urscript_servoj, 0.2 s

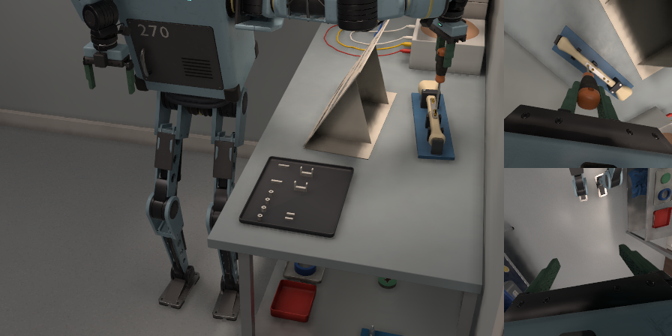R joints 169 -1 -147 139 -39 22 -112, 278 -111 203, 0 0 -100, 0 100 0, 110. L joints 122 55 79 86 81 88 163, -33 754 241, -1 0 -100, -82 -57 1, 31. Torso joints 481. Base. Camera 1792 782 1060, -79 -26 -55, -29 96 -2
servoj([2.9462, -0.0136, -2.5630, 2.4217, -0.6849, 0.3878, -1.9631]) # right
rq_move(0) # right
servoj([2.1261, 0.9587, 1.3817, 1.5068, 1.4060, 1.5358, 2.8462]) # left
rq_move(183) # left
set_torso([0.481])
set_base([0.000, 0.000, 0.0000])

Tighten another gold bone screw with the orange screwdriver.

servoj([2.9463, -0.0153, -2.5607, 2.4204, -0.6835, 0.3890, -1.9619]) # right
servoj([2.1224, 0.9617, 1.3966, 1.5041, 1.4075, 1.5247, 2.8465]) # left
rq_move(205) # left
set_base([0.000, 0.000, 0.0001])
